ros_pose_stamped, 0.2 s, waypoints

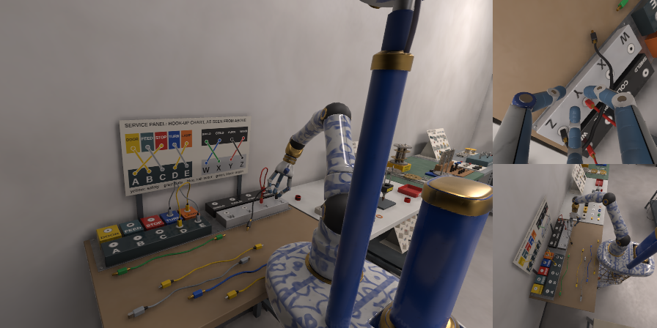R 521 -190 132, 5 39 -92, 96 24 15, 31, tips 0 -24 147, 20 12 147, -20 12 147. Base. Camera -284 596 611, 76 -58 -30, -59 -81 6
pose: {position: {x: 0.5214, y: -0.1903, z: 0.1323}, orientation: {x: -0.593, y: -0.780, z: -0.173, w: 0.099}}
gripper: {position: 0.0311}
thumb: {thumb_x: 0.0000, thumb_y: -0.0236, thumb_z: 0.1468}
index: {index_x: 0.0204, index_y: 0.0118, index_z: 0.1466}
middle: {middle_x: -0.0202, middle_y: 0.0118, middle_z: 0.1468}
base: {forward: 0.0000, left: 0.0000, turn_left: 0.000}

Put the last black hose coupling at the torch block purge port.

pose: {position: {x: 0.5121, y: -0.1400, z: 0.1274}, orientation: {x: -0.685, y: -0.690, z: -0.165, w: 0.164}}
gripper: {position: 0.0318}
thumb: {thumb_x: 0.0000, thumb_y: -0.0239, thumb_z: 0.1464}
index: {index_x: 0.0205, index_y: 0.0118, index_z: 0.1467}
middle: {middle_x: -0.0199, middle_y: 0.0119, middle_z: 0.1465}
